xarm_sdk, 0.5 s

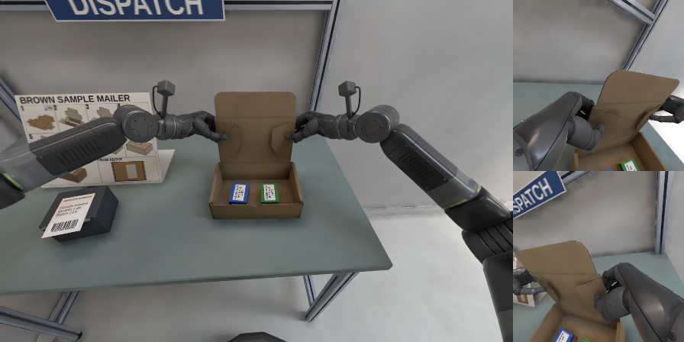R 578 -127 170, 3 82 -57, 100 -4 0, 1, tips 14 45 119, 21 61 124, 4 61 123, -12 63 122, -27 64 109. L 588 47 171, -7 -82 -57, -100 8 0, 3, tips 14 -43 119, 21 -61 123, 4 -62 122, -12 -64 122, -27 -66 109. Base. Head -4 40. Camera 104 -7 493, 72 -5 -69, -7 -100 0
right.set_servo_cartesian([578.3, -126.6, 169.9, -179.9, -55.0, 87.7])
right.set_gripper_position(10)
right.move_thumb(13.8, 45.0, 118.7)
right.move_index(20.8, 61.0, 123.6)
right.move_middle(4.4, 61.3, 123.0)
right.move_ring(-12.4, 62.6, 121.8)
right.move_little(-27.3, 64.4, 109.5)
left.set_servo_cartesian([587.7, 46.5, 170.7, 179.6, -54.9, -94.4])
left.set_gripper_position(27)
left.move_thumb(14.3, -43.4, 118.7)
left.move_index(20.7, -60.5, 123.0)
left.move_middle(4.1, -62.3, 122.4)
left.move_ring(-12.3, -64.4, 122.0)
left.move_little(-27.2, -66.4, 109.0)
base.move(0.0, 0.0, 0.0)
head.move(-3.9, 40.5)

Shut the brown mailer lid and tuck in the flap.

right.set_servo_cartesian([578.6, -111.3, 167.9, -179.8, -55.1, 86.3])
right.set_gripper_position(2)
right.move_thumb(18.2, 56.9, 114.2)
right.move_index(19.8, 48.0, 119.7)
right.move_middle(4.4, 56.9, 122.4)
right.move_ring(-12.5, 56.9, 120.9)
right.move_little(-27.3, 60.3, 109.5)
left.set_servo_cartesian([586.6, 32.4, 168.9, 179.6, -54.9, -93.4])
left.set_gripper_position(0)
left.move_thumb(18.0, -56.6, 114.2)
left.move_index(20.7, -49.8, 120.3)
left.move_middle(4.0, -57.2, 122.3)
left.move_ring(-12.3, -60.1, 122.0)
left.move_little(-27.2, -62.0, 109.0)
base.move(0.0, 0.1, 0.0)
